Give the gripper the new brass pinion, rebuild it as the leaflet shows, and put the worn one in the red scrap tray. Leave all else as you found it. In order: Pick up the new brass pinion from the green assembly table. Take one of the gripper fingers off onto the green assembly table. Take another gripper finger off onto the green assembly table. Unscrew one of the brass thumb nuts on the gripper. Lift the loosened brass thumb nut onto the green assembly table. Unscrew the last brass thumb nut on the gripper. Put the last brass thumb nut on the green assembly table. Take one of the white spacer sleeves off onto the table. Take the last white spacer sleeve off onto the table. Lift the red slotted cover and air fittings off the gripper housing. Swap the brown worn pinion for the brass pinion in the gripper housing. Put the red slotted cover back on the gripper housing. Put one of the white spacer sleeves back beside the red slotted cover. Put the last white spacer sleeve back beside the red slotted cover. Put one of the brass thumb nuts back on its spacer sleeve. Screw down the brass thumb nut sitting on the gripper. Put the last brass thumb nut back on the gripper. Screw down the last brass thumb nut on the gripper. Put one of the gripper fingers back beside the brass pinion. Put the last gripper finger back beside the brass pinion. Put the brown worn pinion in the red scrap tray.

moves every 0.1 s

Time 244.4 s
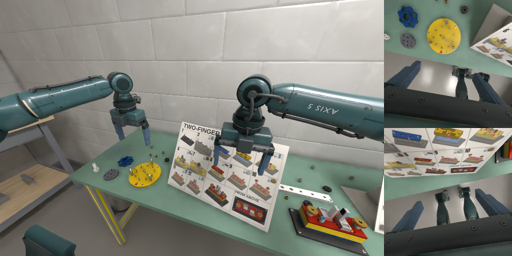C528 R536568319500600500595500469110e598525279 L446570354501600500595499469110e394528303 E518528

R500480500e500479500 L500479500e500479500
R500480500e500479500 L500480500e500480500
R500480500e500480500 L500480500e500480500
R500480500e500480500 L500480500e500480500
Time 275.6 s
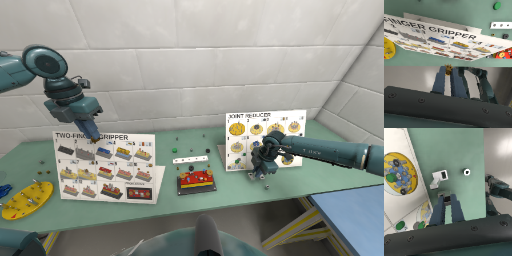C538 R579636337500600501512501401013e618551280 L423569327500600500600500490012e376528271 E505538

hold
hold
hold
R500501500499500500515
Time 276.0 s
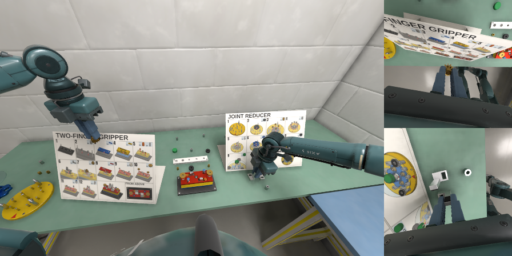C538 R579637337500600501512501401013e617551280 L423569327500600500600500490012e376528271 E505538

hold
hold
hold
hold
hold
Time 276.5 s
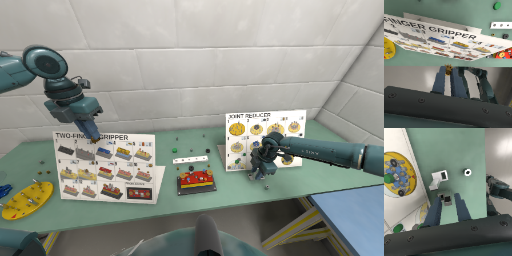C538 R579637337500600500512500401028e617551281 L423569327500600500600500490012e376528271 E505538

R500491500
R500481500500501500500
R499474500500502500500
R496474500500507500509
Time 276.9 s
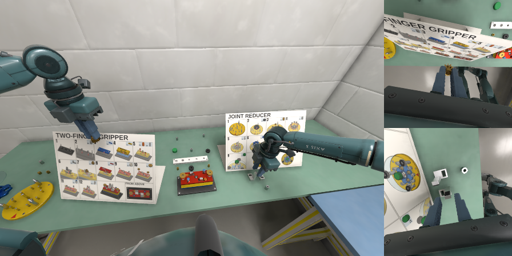C538 R578630337500600500510500400028e618548280 L423569327500600500600500490012e376528271 E505538

R485475499500522500500
R475478499500539500500
R467487498500551500500
R464496497500557500500e485497516
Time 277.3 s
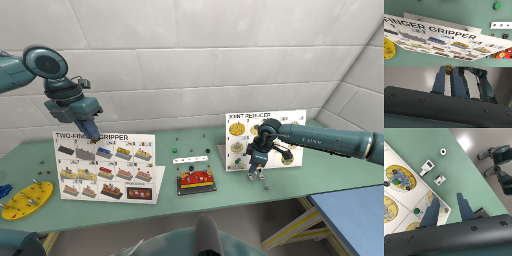C538 R567622336500600500453500412037e617546282 L423569327500600500600500490012e376528271 E505538

R463500497500558500500e483499517
R463500498500559500500
R463500497500559500500
R463500498500560500500
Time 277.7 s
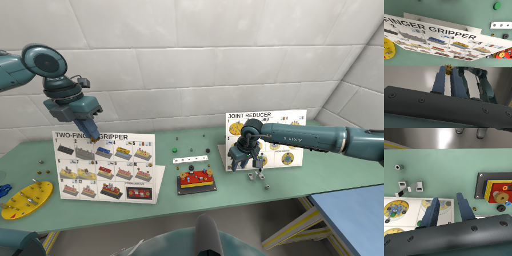C538 R552622335500600500403500477037e609546289 L423568327500600500600500490012e376528271 E505538

R463500498500559500500
R463500497500559500500
R463500497500559500500e477503514
R464500498500559500500e475502514
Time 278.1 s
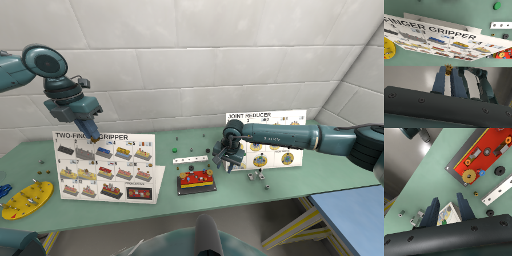C538 R536622334500600500419500558037e599549295 L423569327500600500600500490012e376528271 E505538

R465501498500556500500
R468501498500551500500
R475501498500540500500
R483503499500528500500
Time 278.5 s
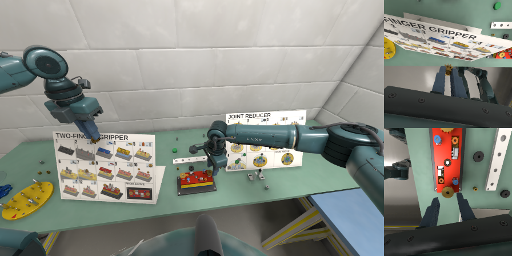C538 R524623333500600500471500596037e590551300 L423569327500600500600500490012e376528271 E505538

R491503499500515500500
hold
hold
hold
R500503500500503500500
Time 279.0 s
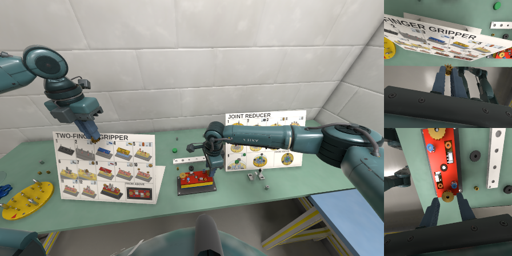C538 R523623333500600500479500598037e588552301 L423569327500600500600500490012e376528271 E505538

R500506500500507501500
R500508499500508501500
R501507500501507500500
hold
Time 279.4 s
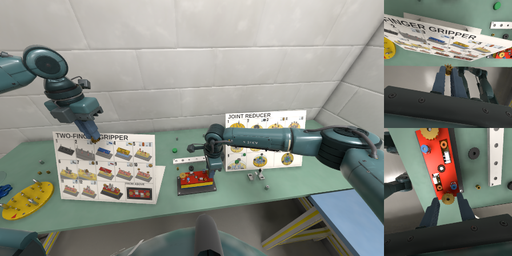C538 R523626333500600501489499599037e588553300 L423569327500600500600500490012e376528271 E505538

R500502500500501500500
hold
hold
R500500500500500500463
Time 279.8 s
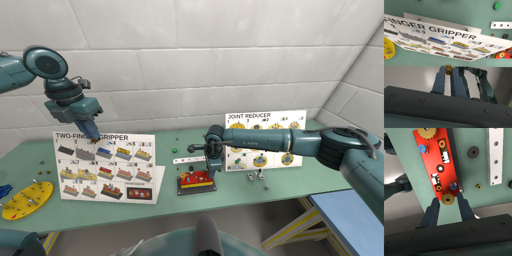C538 R523627333500600501490499600037e588554300 L423569327500600500600500490012e376528271 E505538

hold
hold
hold
R500500500500496500500
